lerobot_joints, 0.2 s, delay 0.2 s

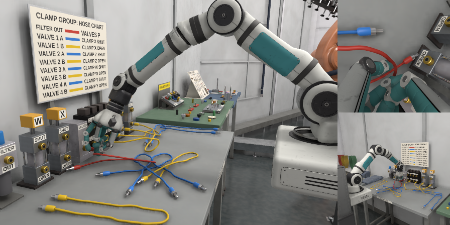R joints -4 44 83 35 41 -7, 740 140 67, 25 39 -89, 95 -27 15, 22, tips 0 -17 147, -20 7 93, 16 21 146, -10 10 146, 12 4 124. Torso joints 670. Base. Camera 159 806 393, 40 -89 -22, -91 -42 1
{"j1.pos": -3.8, "j2.pos": 43.8, "j3.pos": 83.4, "j4.pos": 34.6, "j5.pos": 41.1, "j6.pos": -6.5, "grip.pos": 14, "thumb_x.pos": 0.0, "thumb_y.pos": -17.1, "thumb_z.pos": 147.0, "index_x.pos": -19.9, "index_y.pos": 6.8, "index_z.pos": 93.1, "middle_x.pos": 15.5, "middle_y.pos": 21.1, "middle_z.pos": 146.2, "ring_x.pos": -10.0, "ring_y.pos": 10.4, "ring_z.pos": 145.9, "little_x.pos": 12.4, "little_y.pos": 3.8, "little_z.pos": 124.4, "t1.pos": 670.4, "forward.pos": 0.0, "left.pos": 0.0, "turn_left.pos": 0.0}

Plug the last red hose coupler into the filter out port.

{"j1.pos": -3.7, "j2.pos": 46.5, "j3.pos": 83.0, "j4.pos": 36.4, "j5.pos": 39.3, "j6.pos": -8.9, "grip.pos": 14, "thumb_x.pos": 0.0, "thumb_y.pos": -15.3, "thumb_z.pos": 146.3, "index_x.pos": -20.0, "index_y.pos": 6.7, "index_z.pos": 93.9, "middle_x.pos": 15.8, "middle_y.pos": 21.3, "middle_z.pos": 146.4, "ring_x.pos": -9.4, "ring_y.pos": 12.7, "ring_z.pos": 147.1, "little_x.pos": 12.7, "little_y.pos": 3.6, "little_z.pos": 124.0, "t1.pos": 670.4, "forward.pos": 0.0, "left.pos": 0.2, "turn_left.pos": 0.0}
